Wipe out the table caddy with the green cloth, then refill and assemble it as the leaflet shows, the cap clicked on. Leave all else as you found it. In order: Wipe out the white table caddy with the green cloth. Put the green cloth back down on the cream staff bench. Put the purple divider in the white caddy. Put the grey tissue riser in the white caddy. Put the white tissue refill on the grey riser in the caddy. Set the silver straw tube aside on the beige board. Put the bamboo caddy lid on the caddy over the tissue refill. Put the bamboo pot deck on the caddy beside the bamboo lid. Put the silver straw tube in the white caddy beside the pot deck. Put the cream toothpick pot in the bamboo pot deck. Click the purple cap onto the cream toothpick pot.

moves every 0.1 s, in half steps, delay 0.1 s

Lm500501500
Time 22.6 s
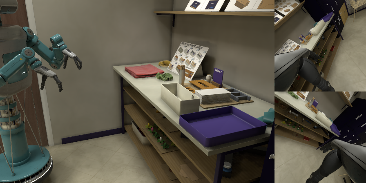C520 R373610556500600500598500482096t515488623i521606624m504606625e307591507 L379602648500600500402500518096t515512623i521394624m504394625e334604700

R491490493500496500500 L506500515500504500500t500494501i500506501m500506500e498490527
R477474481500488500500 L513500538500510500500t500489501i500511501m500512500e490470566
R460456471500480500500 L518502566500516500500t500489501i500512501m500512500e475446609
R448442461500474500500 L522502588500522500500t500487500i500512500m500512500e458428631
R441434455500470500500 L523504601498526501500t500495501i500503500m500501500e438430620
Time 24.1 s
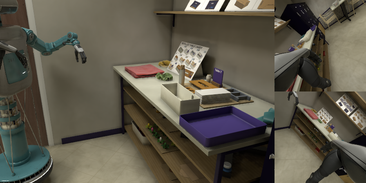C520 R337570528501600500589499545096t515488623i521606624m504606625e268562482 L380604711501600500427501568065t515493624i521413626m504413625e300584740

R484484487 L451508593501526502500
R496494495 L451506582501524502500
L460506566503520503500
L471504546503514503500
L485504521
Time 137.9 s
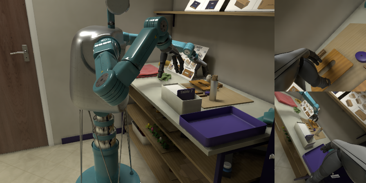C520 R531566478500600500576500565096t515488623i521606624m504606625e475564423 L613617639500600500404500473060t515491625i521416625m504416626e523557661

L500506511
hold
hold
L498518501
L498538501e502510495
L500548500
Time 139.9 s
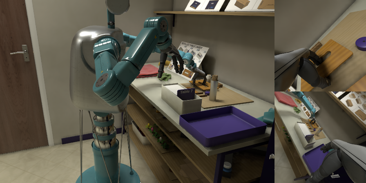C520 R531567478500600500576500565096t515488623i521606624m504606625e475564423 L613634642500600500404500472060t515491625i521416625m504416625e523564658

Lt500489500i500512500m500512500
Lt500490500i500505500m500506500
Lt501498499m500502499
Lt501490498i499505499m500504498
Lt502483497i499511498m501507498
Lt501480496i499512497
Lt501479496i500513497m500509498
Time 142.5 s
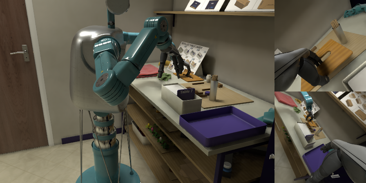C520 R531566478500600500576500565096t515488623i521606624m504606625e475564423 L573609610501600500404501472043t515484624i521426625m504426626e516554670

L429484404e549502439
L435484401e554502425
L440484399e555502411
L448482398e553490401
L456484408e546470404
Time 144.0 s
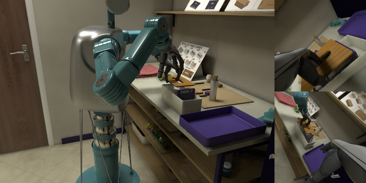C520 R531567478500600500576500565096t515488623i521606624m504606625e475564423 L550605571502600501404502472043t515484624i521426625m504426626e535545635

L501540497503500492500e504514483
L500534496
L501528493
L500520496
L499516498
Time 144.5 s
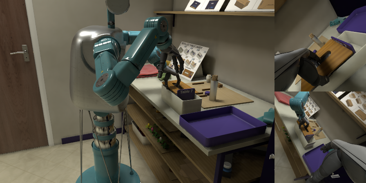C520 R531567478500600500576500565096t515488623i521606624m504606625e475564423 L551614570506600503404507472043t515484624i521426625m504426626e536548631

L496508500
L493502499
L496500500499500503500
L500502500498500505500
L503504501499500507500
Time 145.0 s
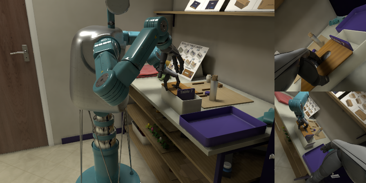C520 R531567478500600500576500565096t515488623i521606624m504606625e475564423 L550616570505600502404505472042t515484624i521426625m504426626e536550631

L503502501498500505500
L502502499
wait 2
L500502500t500490499i500506499m500504499
Lt501500500i500501500m500501500
Lt500501500i500499500m500499500
Lt500501500i500498500m500498500
Lt500501500i500498500m500497500
Lt500502500i500497500m500497500
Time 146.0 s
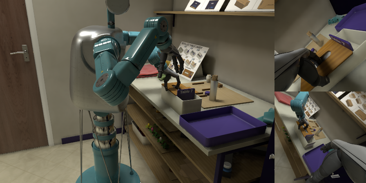C520 R531567478500600500576500565096t515488623i521606624m504606625e475564423 L550616570502600501404502472047t515486624i521424625m504424626e536550632

L500500500501500502500t500505500i500494500m500492500
Lt500504500m500492500
Lt500501500m500492499
hold
L501488502
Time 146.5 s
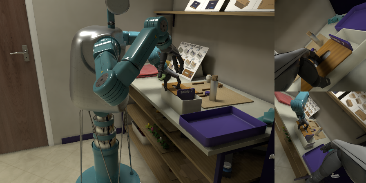C520 R531567478500600500576500565096t515488623i521606624m504606625e475564423 L550616570501600501404502472057t515490624i521418625m504416625e536550632

L504464505
L510448515500508500500m500502501e494460533
L521448530500524500500m500503501e483454561
L532464548500538500500e469462590
L539486560500548500500m500502500e454478611
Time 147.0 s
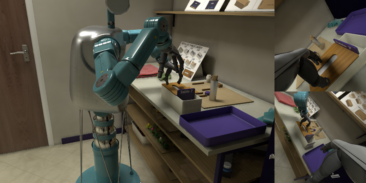C520 R531567478500600500576500565096t515488623i521606624m504606625e475564423 L553606574502600501401502483057t515489624i521418625m504416625e535544638

L544500566498554501500
L545508570498556501500
L549510573501558502500
L549512573501558502500
L547512574500558500500e446492554
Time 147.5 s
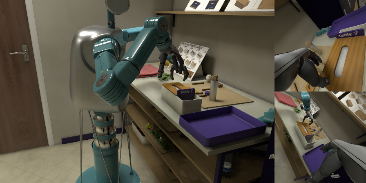C520 R531566478500600500576500565096t515488623i521606624m504606625e475564423 L565607592500600501405500532056t515489624i521418625m504417625e520541665

L546512572498558501500e457482539
L547508569498554501500e474484521
L545506564499550498500e486498512
L544508560501546497500e496522506
L542510561502550499500e504546500
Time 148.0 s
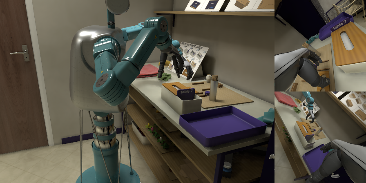C520 R531567478500600500576500565096t515488623i521606624m504606625e475564423 L576610610500600500430500572056t515489624i521418625m504417625e510539674

L543512565500554500500e515552490
L543514565500556500500e527548476
L541518559500554500500e539540463
L527530541500538500500e533532465
L515538522
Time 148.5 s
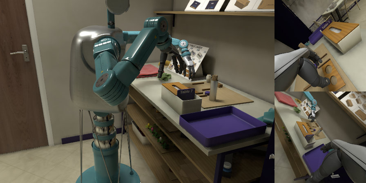C520 R531567478500600500576500565096t515488623i521606624m504606625e475564423 L587614626500600500469500595056t515489624i521418625m504417625e515550670

L506528510502504499500
L502514506
L501504502
hold
hold
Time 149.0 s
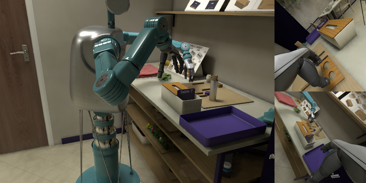C520 R531567478500600500576500565096t515488623i521606624m504606625e475564423 L588619628500600500473500596056t515489624i521418625m504417625e518554667

hold
L502520499t500505500i500495500m500495500
L502540499t500511500i500489500m500490500
L500554500i500489500m500490500
L500556500
L500548500
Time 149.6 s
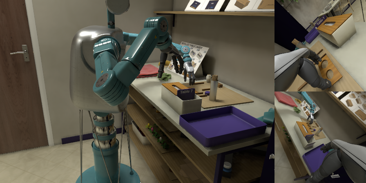C520 R531567478500600500576500565096t515488623i521606624m504606625e475564423 L588625628500600500473500596073t515497625i521409625m504409625e519558666

L502538499
L500530500
L500528500
L500518500
hold
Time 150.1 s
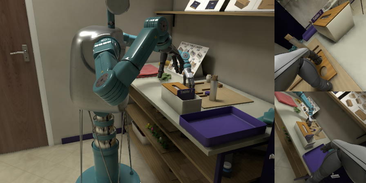C520 R531566478500600500576500565096t515488623i521606624m504606625e475564423 L588636628500600500473500596078t515500624i522406625m504407625e519564663

hold
Lt500497500i500504500m500503500
Lt500492500i500509500m500509500
Lt500488500i500513500m500512500
Lt500488500i500506500m500512500
Lt500496500i500506500m500505500
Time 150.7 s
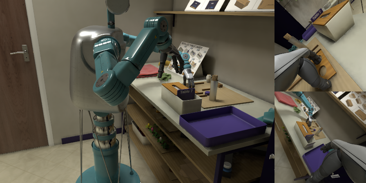C520 R531567478500600500576500565096t515488623i521606624m504606625e475564423 L588636628500600500473500596064t515493624i521415625m504414625e520564663

Li500503500m500501500
Lt501489500i499508500m500503500
Lt501481498i499512499m500505499
Lt501479498i499513499m500506499
Lt501479498i500514499m500508499
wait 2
L500502500
hold
L500498500
L500474500500500500500e499480509
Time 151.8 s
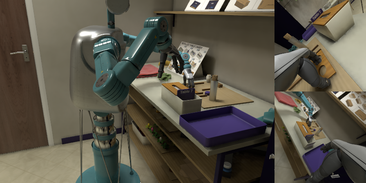C520 R531567478500600500576500565096t515488623i521606624m504606625e475564423 L588636628500600500473500596059t515491625i521417625m504417625e519564663

L500444500e496464517
L500416494e491452521
L497402486500498500500e490448523
L493410471500490500500e486450523
L489428457500480500500e483456522
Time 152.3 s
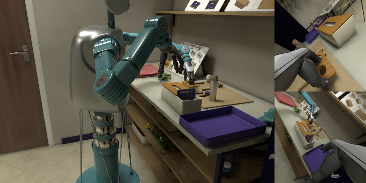C520 R531567478500600500576500565096t515488623i521606624m504606625e475564423 L588621627501600500473500596059t515491625i521417626m504417625e518555667

L486446443500470500500e487458516
L482464434498464501500
L481474426498462501500
L479480420498462501500
L478480418498462501500
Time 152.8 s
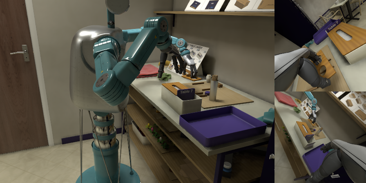C520 R531567478500600500576500565096t515488623i521606624m504606625e475564423 L584608612500600501449500586059t515491625i522417626m504417625e515544671

L477480416498460501500e519450473
L477480416498460501500e526446462
L478480418498460501500e528458457
L478482418500460500500e533472448
L478480418500460500500
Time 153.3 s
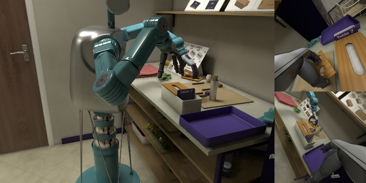C520 R531567478500600500576501565096t515488623i521606624m504606625e475564423 L578603590500600500423500563059t515491625i522417626m504417625e520533663

L478480418497460499500
L481480419497460499500
L480482418500462500500e537482414
L478482418500462500500e533478405
L478480418500460500500
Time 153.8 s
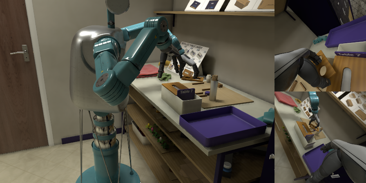C520 R531567478500600499576501565096t515488623i521606624m504606625e475564423 L573598569500600500406500533059t515491625i522417626m504417625e530529645

L478480418500460500500
L480480418500462500500
L478482418500462500500
L480486422500462500500e499496390
L478492425500462500500e495510396
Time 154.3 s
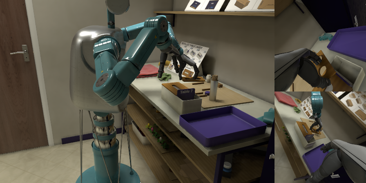C520 R531567478500600499576501565096t515488623i521606624m504606625e475564423 L568593548500600500400500498059t515491625i522417626m504417625e535526618

L482510434499468498500e498540410
L485532446499474498500e502566435
L492546469500486500500e504570462
L497548486e504560483
L499534496e504542499
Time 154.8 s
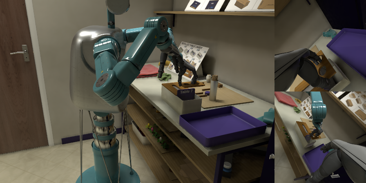C520 R531567478500600500576500565096t515488623i521606624m504606625e475564423 L563597533500600500404500472059t515491625i522417626m504417625e535536598

L499514498e503526501
L500504500
hold
hold
hold
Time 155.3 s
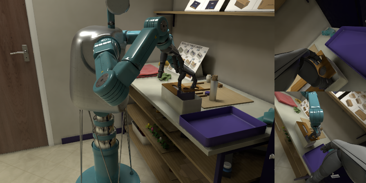C520 R531567478500600500576500565096t515488623i521606624m504606625e475564423 L563602532500600500404500472059t515491625i522417626m504417625e535543597

L501516502502500495500e500520500
L503532503503500490500e500540496
L501540502503500490500e499550498
L498540505e498550501
L496534506501500497500e498542505
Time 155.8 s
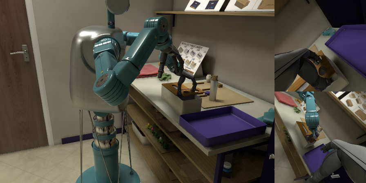C520 R531567478500600500576500565096t515488623i521606624m504606625e475564423 L564608533505600502404506472059t515491625i522417626m504417625e535549597

L497526508e499532507
L500520504e499524503
L500516500e498520501
L496510500e498522501
L493504499e496520501
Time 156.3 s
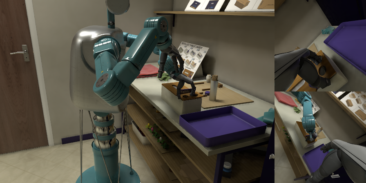C520 R531567478500600500576500565096t515488623i521606624m504606625e475564423 L563614534506600502404506472059t515491625i522417626m504417625e535558598

L495502498499500503500e496518501
L499502498498500505500e497516503
L503504501499500507500
L503504503498500505500
L503504501499500503500
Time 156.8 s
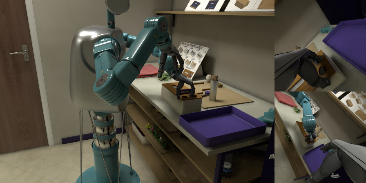C520 R531567478500600500576500565096t515488623i521606624m504606625e475564423 L563615534502600501404502472059t515491625i522417626m504417625e534562599

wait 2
Lt500484499i499511499m501505499
Lt500495500i500504500m500502500
Lt500501500i500499500m500499500
Lt500501500m500499500
Lt500501500i500498500m500498500
Lt500502500i500498500m500497500
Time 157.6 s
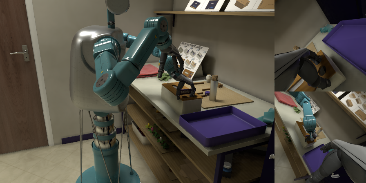C520 R531567478500600500576500565096t515488623i521606624m504606625e475564423 L563615534501600501404502472063t515493624i521416626m504415625e534562599

Lt500505500i500494500m500494500
Li500494500
Lm500496500
Lt501501500
L501496502
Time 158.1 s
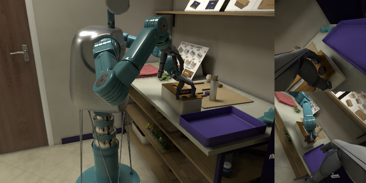C520 R531567478500600500576500565096t515488623i521606624m504606625e475564423 L563615534501600501404502472073t514498625i522409626m504409625e534562599

L503472503
L509446507
L530430522
L554430543501502502500e515444543
L573442559501504502500e515438559
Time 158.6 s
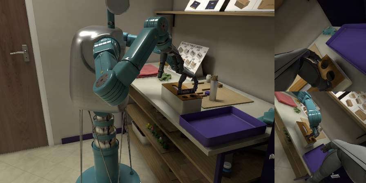C520 R531567478500600500576500565096t515488623i521606624m504606625e475564423 L567604537502600501404502473074t515498625i521409626m504409625e536558602

L583458568498504501500e510454563
L588468570498504501500e505474561
L588470570500506500500e502484553
L588470570500506500500e501494545
L589468572500504500500
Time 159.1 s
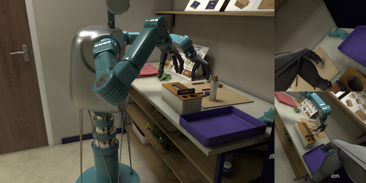C520 R531567478500600500576500565096t515488623i521606624m504606625e475564423 L589594554500600501403500477074t515498625i521409626m504409625e538547616

L589470572500504500500
L588470570499504498500
L586472569499504498500
L582478564499504498500
L559504545500504500500
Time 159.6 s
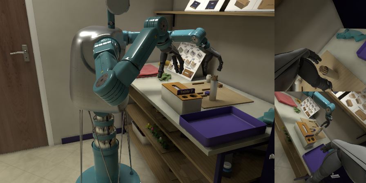C520 R531566478500600500576500565096t515488623i521606624m504606625e475564423 L612586573500600500402500481074t515498625i521409626m504409625e538545622

L532526526
L512528508
L503514503
L500504500499500498500
hold
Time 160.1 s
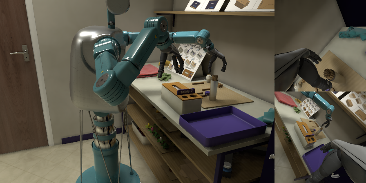C520 R531567478500600500576500565096t515488623i521606624m504606625e475564423 L618590578500600500402500482074t515498625i521409626m504409625e538547621

hold
hold
L499520498t500496500i500504500m500505500
L500542500e500514500
L500558500t500496500i500504500m500505500
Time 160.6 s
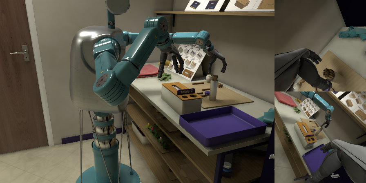C520 R531566478500600500576500565096t515488623i521606624m504606625e475564423 L618593578500600500402500482070t515496625i521411626m504411625e538548622

L500558500t500496500i500504500m500504500
L500550500t500496500i500504500
L500540500t499500500i499500500m500501500
L500532500t500495500i500503500m500502500
L499528498t500499500i500501500m500501500
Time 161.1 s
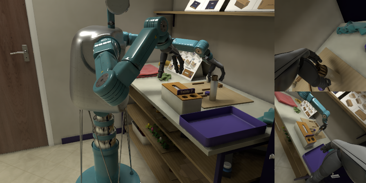C520 R531567478500600500576500565096t515488623i521606624m504606625e475564423 L618605578500600500402500482061t515492625i521415626m504416625e537554622

L500518500t500495500i500504500m500502500
Lt499500500i500500499m500500499
Li500499500m500500499
L500500500t500501500i500499500m500499500
hold
hold
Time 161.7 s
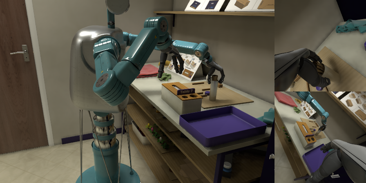C520 R531567478500600500576500565096t515488623i521606624m504606625e475564423 L618609578500600500402500482058t515490625i521417625m504416625e537556621

Lt500495500i500505500m500505500
hold
Li500505500m500505500
Lt500496500i500505500m500505500
Lt500496500i500505500m500505500
Lt500496500i500505500m500505500
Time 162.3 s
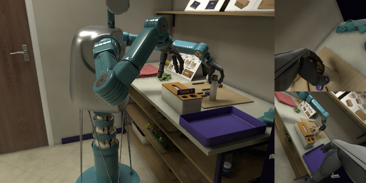C520 R531567478500600500576500565096t515488623i521606624m504606625e475564423 L618609578500600500402500482046t515484625i521424625m504423625e537556621

Lt500496500i500505500m500505500
Lt500496500i500505500m500505500
Lt500499500i500505500m500505500
Lt500498500i500501500m500501500
Lt500492498i500503499m500501499
Lt501485497i500507498m500502499
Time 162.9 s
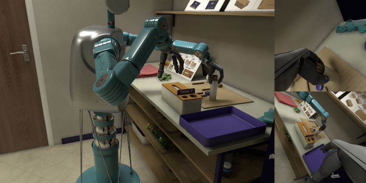C520 R531567478500600500576500565096t515488623i521606624m504606625e475564423 L618608578500600500402500482038t515482625i521430626m504429626e537556621

Lt501482496i500510497m500505498
Lt501485497
Lt501484497i499511498m500507499
Lm500506499
hold
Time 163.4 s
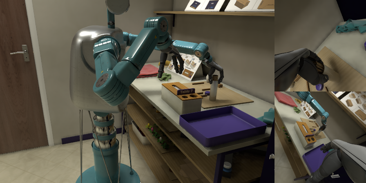C520 R531567478500600500576500565096t515488623i521606624m504606625e475564423 L618609578500600500402500482035t515479624i522430625m504429625e537556621

hold
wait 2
L500484500
L500458500
L499426496
L493402492
